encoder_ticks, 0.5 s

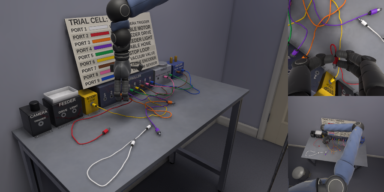R joints 90 42 -109 103 -73 -5 43, 733 -253 88, 0 -3 -100, -30 95 -3, 4, tips 0 -15 158, 15 9 161, -15 13 160. Torso joints 794. Camera 330 552 505, 33 -85 -41, -93 -36 0
3075,2521,804,3222,1222,1986,2543,4,0,-15,158,15,9,161,-15,13,160,794

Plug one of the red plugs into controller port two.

3096,2474,736,3160,1205,2008,2970,0,0,2,147,15,-6,151,-15,-1,152,795
